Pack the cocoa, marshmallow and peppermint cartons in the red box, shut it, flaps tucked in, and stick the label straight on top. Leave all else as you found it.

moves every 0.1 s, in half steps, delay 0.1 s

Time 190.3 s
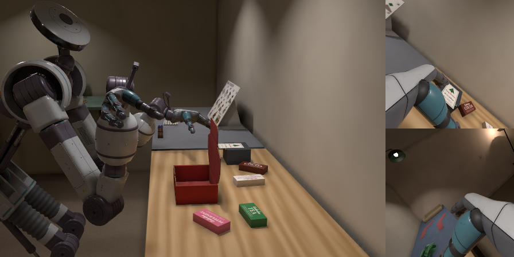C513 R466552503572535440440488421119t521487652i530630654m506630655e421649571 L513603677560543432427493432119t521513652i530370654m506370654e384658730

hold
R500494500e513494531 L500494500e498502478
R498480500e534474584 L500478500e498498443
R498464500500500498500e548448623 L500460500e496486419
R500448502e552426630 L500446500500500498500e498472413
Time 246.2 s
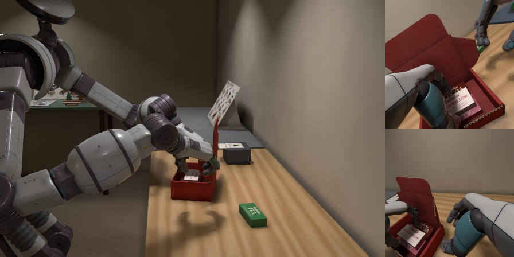C513 R501604545496581559600500506044t521525653i530590654m506590654e382600466 L499617592500600496401500513062t522483653i529401655m506401655e433597702

R430502541486534503500 L480464582485502505500e460498584
R439502564490536501500 L482484605481502506500e435504608
R442502575492536501500 L479490608479504506500e423504611
R452504584494536501500 L471490610477504506500e412498614
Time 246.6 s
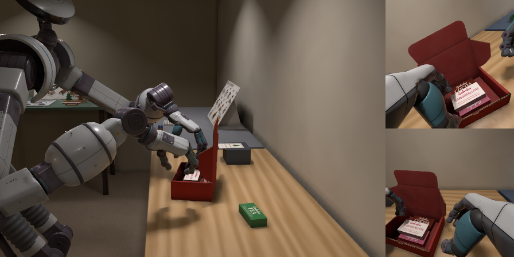C513 R489604551507585551599500486044t521525653i530590654m506590654e371603466 L496610605498599488401499514062t522483653i529401655m506401655e427595716

R467510591496536502500 L465490611477504506500e402492617
R496516602498530502500 L465490613479504506500e398484615
R521520609502524500500 L467490613479504506500e395476606
R537522612504520500500 L467490615477502506500e389466604
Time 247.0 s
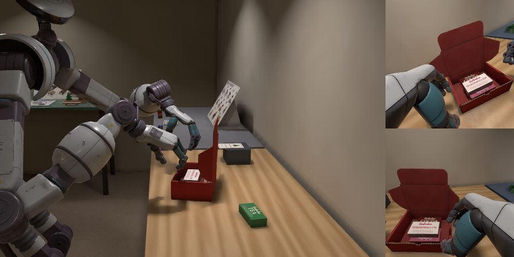C513 R483606571520586546592499461044t521525653i530590654m506590654e377616480 L488607629494596472402499518062t522483653i529401655m506401655e408593739

R540522608504520498500 L471490616477502506500
R539528592502516498500 L485492609473504507500
R539538570500512498500 L513494594469506507500
R540550544500506500500 L555496554467506507500
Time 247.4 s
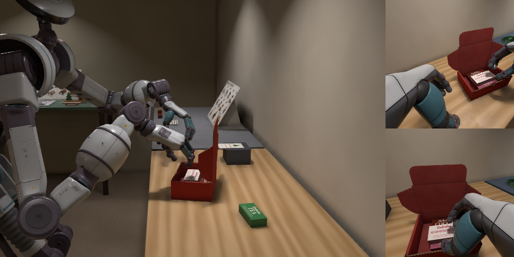C513 R491611590527585545586500449044t521525653i530590654m506590654e390628503 L483605651489590457402498520062t522483653i529401655m506401655e387586758

R534554523 L592500509469504507500
R523548508e490504503 L609506473473504507500
R510536501 L611506459475502506500
R502518500 L607502456478502504500
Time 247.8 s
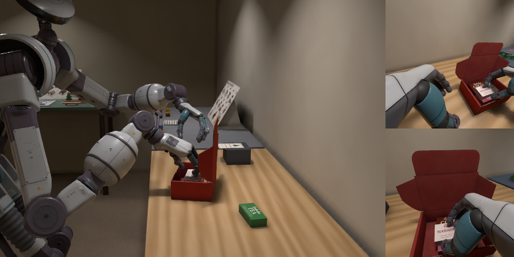C513 R498620595528585545585500448044t521525653i530590654m506589653e391631510 L501605651483578440403498525062t522483653i529401655m506401655e390588755

L605502456480502504500
Rm499503502 L605502456480502502500
R500512500m499502503 L607504452480502502500
Rm499503503 L605506456481502504500e576510421
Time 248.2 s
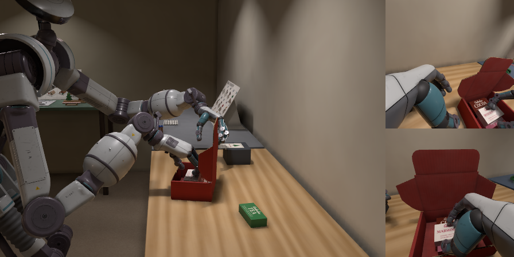C513 R497620595529585544585498448044t521525653i530590654m506589653e391631510 L521604642479568429404499527062t522483653i529401655m506401655e406594740

L598506461481502504500e572502423
L581506472486500503500
Rm498504503 L558504480490498501500
Rm498505503 L531502489496498500500
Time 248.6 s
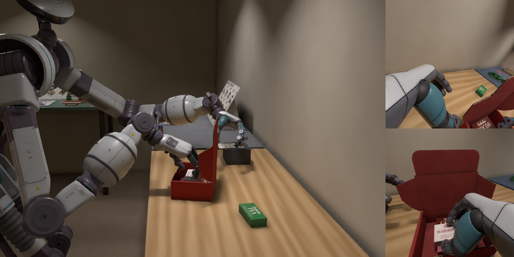C513 R497620595529585544585498448044t521525653i530590654m506588653e391631510 L539605635476558422404499529062t522483653i529401655m506401655e421595724

hold
Rm498506503
hold
hold
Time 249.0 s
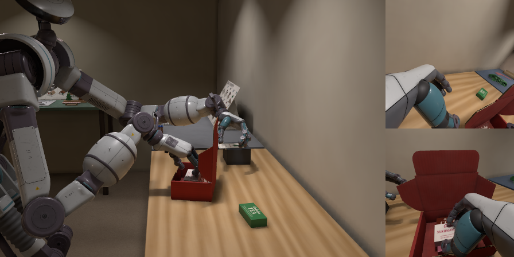C513 R497620595529585544585498448044t521525653i530590654m506589654e390631510 L541605634476557421404500529062t522483653i529401655m506401655e423595721

Rm498506503
hold
L506502499
Rm499507503
L506502499
hold
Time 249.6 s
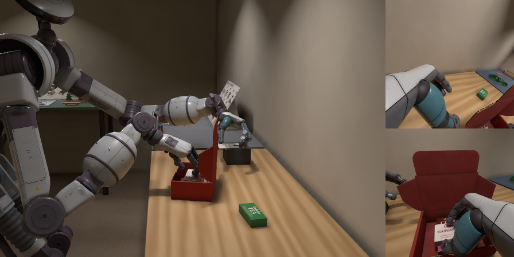C513 R497620595529585544585498448044t521525653i530590654m506589654e390631510 L541605634476557422404500529062t522483653i529401655m506401655e423595721

Rm499507503
hold
Rm499508503 L501504490t500497500i501503500m500503500
L501512470t500495500i501505500m500505500
L497520449498502500500i500505500m500505500
